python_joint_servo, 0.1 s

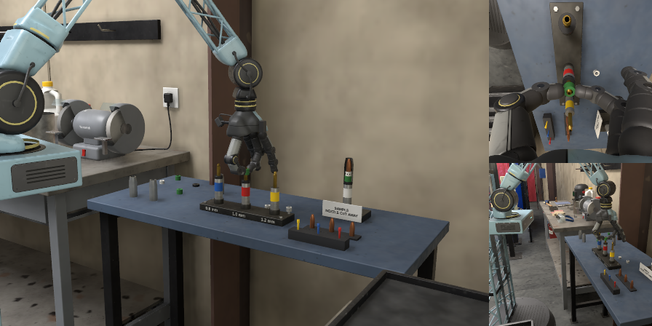R joints -2 33 -20 113 21 36 -40, 653 -142 125, 3 1 -100, 99 15 3, 14, tips 0 -21 157, 30 95 176, 0 16 160, -30 95 176. Torso joints 559. Camera -339 -1161 449, 68 70 -20, 72 -69 0
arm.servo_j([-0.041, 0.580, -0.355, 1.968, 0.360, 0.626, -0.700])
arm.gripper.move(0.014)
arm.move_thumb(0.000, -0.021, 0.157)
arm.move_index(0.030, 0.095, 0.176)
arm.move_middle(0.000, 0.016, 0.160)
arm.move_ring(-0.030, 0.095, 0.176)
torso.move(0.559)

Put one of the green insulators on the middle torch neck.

arm.servo_j([-0.036, 0.589, -0.348, 1.969, 0.365, 0.614, -0.704])
arm.gripper.move(0.001)
arm.move_thumb(0.000, -0.017, 0.156)
arm.move_index(0.030, 0.094, 0.176)
arm.move_middle(0.000, 0.008, 0.157)
